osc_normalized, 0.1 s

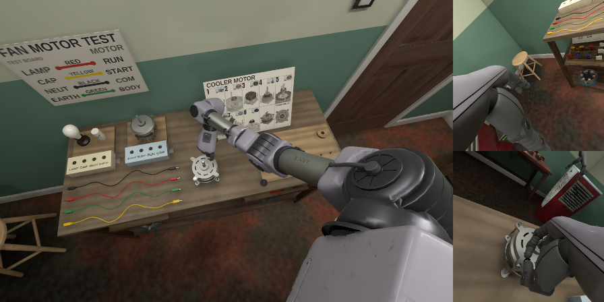R 457 -341 99, 1 1 -100, -34 94 0, 0, tips 15 35 108, 21 54 110, 5 45 63, -12 43 56, -28 40 51. L 265 414 198, 0 0 -100, -99 -14 0, 96, tips 15 12 123, 26 -105 124, 5 -106 125, -16 -106 122, -40 -102 103. Base. Head -57 65. Camera 193 -51 953, 23 -35 -91, -84 -54 0

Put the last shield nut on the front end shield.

[0.002, 0.002, -0.003, 0.000, 0.000, 0.000, 0.99, 0.000, -0.006, 0.000, 0.000, 0.000, 0.006, 0.000, -0.006, 0.013, 0.000, 0.000, 0.013, -0.001, -0.007, 0.007, 0.000, 0.000, 0.000, 0.000, 0.000, 0.000, -1.00, 0.000, 0.000, 0.000, 0.000, 0.000, 0.000, 0.000, 0.000, 0.000, 0.000, 0.000, 0.000, 0.000, 0.000, 0.000, 0.000, 0.000, 0.000, 0.000, 0.000]
